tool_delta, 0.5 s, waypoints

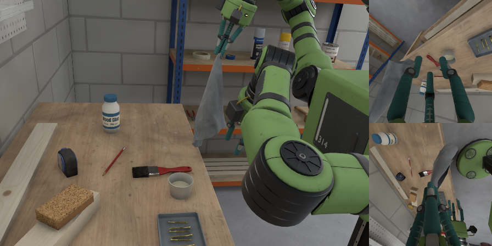R 113 189 887, -30 95 6, 89 26 38, 4. L 155 356 666, -13 93 35, -9 34 -94, 40. Camera 538, 3 43 90, 100 -7 0

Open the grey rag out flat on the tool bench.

R500500500500500500502
